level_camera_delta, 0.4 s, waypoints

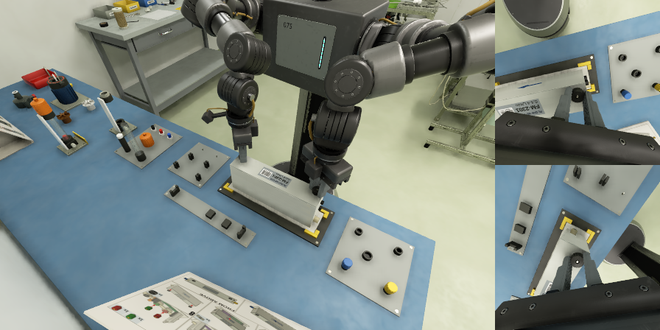R -34 490 497, 0 100 0, -11 0 99, 22. L 159 488 365, 0 100 0, 50 0 -87, 21. Base. Camera 623, -3 73 68, 100 4 0

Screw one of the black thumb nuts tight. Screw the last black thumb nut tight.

R499499502500607500492 L501500500501606501490 B500500500
